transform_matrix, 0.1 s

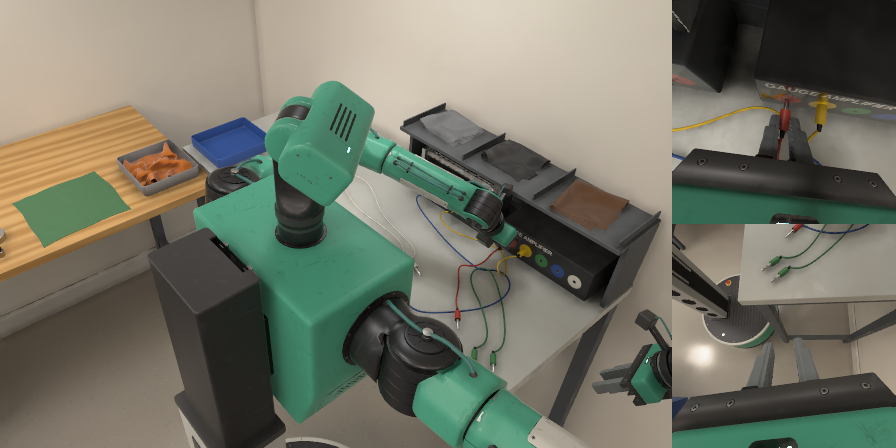R 443 -392 984, -10 59 -80, 99 15 -1, 26. L 697 22 894, 56 -1 -83, -1 -100 1, 13. Base. Camera -343 -571 1891, 49 59 -64, 77 -64 0
right matrix: -0.113 0.989 -0.099 0.443 0.795 0.150 0.588 -0.392 0.596 -0.012 -0.803 0.984; gripper: 0.026
left matrix: 0.828 -0.007 0.561 0.697 -0.001 -1.000 -0.011 0.022 0.561 0.008 -0.828 0.894; gripper: 0.013
base: 0.000 0.000 0.000

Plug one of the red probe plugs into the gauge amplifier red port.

left matrix: 0.827 -0.004 0.562 0.702 0.000 -1.000 -0.007 0.022 0.562 0.006 -0.827 0.893; gripper: 0.000
